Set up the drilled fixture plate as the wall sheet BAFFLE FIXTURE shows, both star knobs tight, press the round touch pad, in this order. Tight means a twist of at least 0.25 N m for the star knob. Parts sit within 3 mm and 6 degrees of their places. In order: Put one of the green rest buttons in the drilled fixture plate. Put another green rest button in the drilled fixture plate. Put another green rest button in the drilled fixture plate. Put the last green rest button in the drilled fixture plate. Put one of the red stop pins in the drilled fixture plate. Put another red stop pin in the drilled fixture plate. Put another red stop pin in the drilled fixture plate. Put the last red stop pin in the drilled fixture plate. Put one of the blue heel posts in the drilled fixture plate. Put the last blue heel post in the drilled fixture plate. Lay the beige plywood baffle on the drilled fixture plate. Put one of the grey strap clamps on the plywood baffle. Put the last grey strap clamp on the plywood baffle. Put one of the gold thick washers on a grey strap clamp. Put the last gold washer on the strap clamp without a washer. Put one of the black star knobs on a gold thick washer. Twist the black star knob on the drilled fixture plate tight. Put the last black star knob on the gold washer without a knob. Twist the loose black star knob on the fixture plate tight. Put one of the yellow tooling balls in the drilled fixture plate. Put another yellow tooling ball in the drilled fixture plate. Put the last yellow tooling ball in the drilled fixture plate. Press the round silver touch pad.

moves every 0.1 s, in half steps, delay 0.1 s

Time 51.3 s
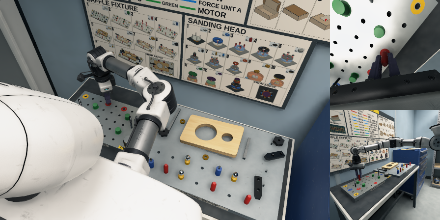C548 R436711455500600500463500593016e495640387

R502506500
hold
hold
R500500500
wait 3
R500500500500500500518
hold
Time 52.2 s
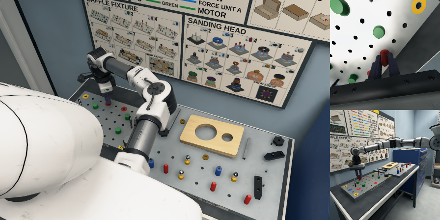C548 R436712455500600500463500593016e495641387

hold
hold
hold
hold
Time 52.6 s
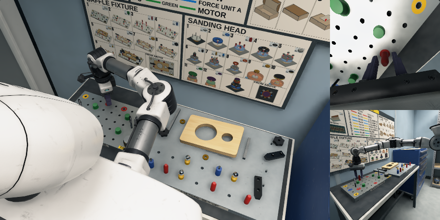C548 R436712455500600500463500593034e495641387

R500498500
R502488500
R502472498
R502448496
R508430490
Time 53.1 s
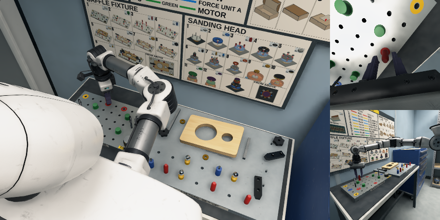C548 R437710454500600500463500593034e495640386

R525422469
R543428447
R556448430
R562470422
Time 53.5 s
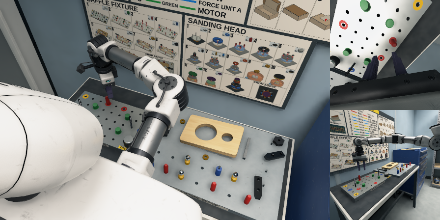C548 R443693447500600500463500593034e503631382

R564484416
R566490414
R566498412
R564502412
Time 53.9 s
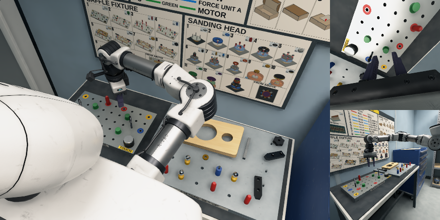C548 R456690429500600501463499593034e520625369

R562502410
R562500410
R564500412
R564500412
